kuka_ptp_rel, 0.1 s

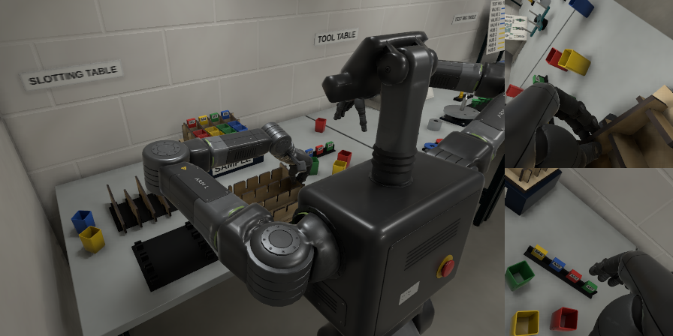R joints 7 112 14 120 95 -61 38, 425 -365 204, 0 0 -100, 100 0 0, 96, tips 15 -12 123, 21 106 124, 4 106 125, -13 107 122, -28 104 102. L joints 100 13 -95 103 80 -46 1, 412 -136 63, 22 -3 -98, 1 100 -3, 0, tips 15 -40 124, 24 -55 125, 7 -55 125, -10 -43 56, -22 -42 51. Torso joints 230. Base. Camera -223 430 634, 72 -45 -53, -54 -84 -1

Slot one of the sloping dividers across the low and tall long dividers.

L: PTP_REL {A1 0.06, A2 -0.23, A3 -0.37, A4 -0.23, A5 -0.04, A6 0.35, A7 0.08}
L: GRIP(0.2)
